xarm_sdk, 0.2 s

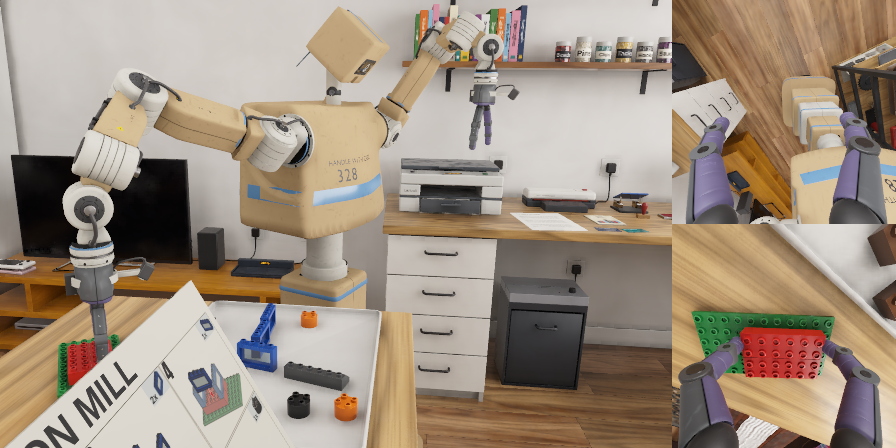R 26 -722 32, 0 -1 -100, 82 -57 1, 90, tips 0 -55 146, 0 51 147. L 343 222 306, 0 0 -100, 0 -100 0, 126, tips 0 75 146, 0 -74 147. Base. Camera 731 -1225 437, -48 84 -24, 87 50 1
right.set_servo_cartesian([26.2, -722.4, 31.6, 179.7, 0.2, 55.4])
right.set_gripper_position(603)
right.move_thumb(0.0, -54.7, 145.8)
right.move_index(0.0, 51.5, 146.7)
left.set_servo_cartesian([342.8, 221.6, 306.1, -180.0, 0.1, 0.0])
left.set_gripper_position(850)
left.move_thumb(0.0, 74.6, 146.0)
left.move_index(0.0, -74.0, 146.5)
base.move(0.0, 0.0, 0.0)

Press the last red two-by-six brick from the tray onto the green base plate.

right.set_servo_cartesian([26.4, -723.0, 33.8, 179.7, 0.2, 55.4])
right.set_gripper_position(625)
right.move_thumb(0.0, -57.7, 145.8)
right.move_index(0.0, 54.5, 146.7)
left.set_servo_cartesian([342.9, 221.8, 306.2, -180.1, 0.1, 0.0])
base.move(0.1, 0.0, 0.0)
